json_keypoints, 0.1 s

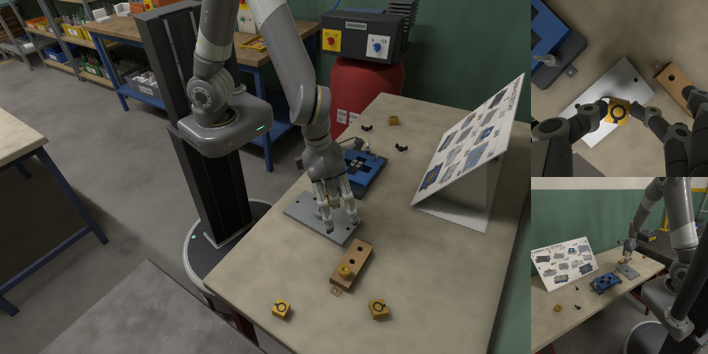R 523 46 115, 14 15 -98, 82 -58 3, 27, tips 0 -27 175, 30 95 176, 0 23 178, -30 96 176. Base. Camera 907 -425 725, -62 43 -66, 64 76 -10
{"arm": {"points": [506.1, 27.8, 232.7, 504.0, 59.0, 114.4, 542.3, 32.0, 115.9], "thumb": [0.0, -27.2, 175.3], "index": [30.3, 94.8, 176.2], "middle": [0.0, 22.9, 177.5], "ring": [-30.3, 95.6, 176.2]}, "base": [0.0, 0.0, 0.000]}

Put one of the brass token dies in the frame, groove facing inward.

{"arm": {"points": [501.7, 79.3, 230.6, 509.2, 106.6, 112.9, 533.0, 85.4, 113.8], "thumb": [0.0, -8.2, 168.6], "index": [30.3, 95.2, 176.0], "middle": [0.0, -4.4, 165.8], "ring": [-30.3, 94.8, 176.5]}}
